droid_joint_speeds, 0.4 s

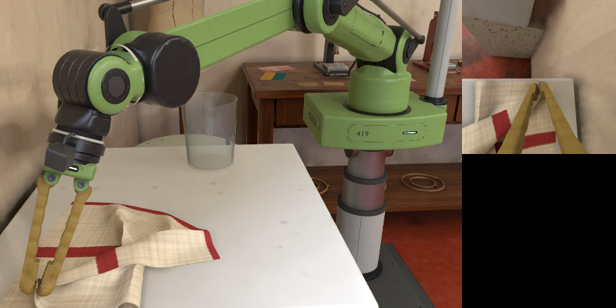R joints 41 71 97 1 62 -54, 922 -744 889, 36 -29 -89, 16 -92 36, 2. Torso joints 200. Camera 1413 -533 1244, -93 5 -37, 6 100 0

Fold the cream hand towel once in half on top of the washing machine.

[0.00, 0.02, 0.02, 0.00, 0.00, 0.00, 1.00, 0.000]
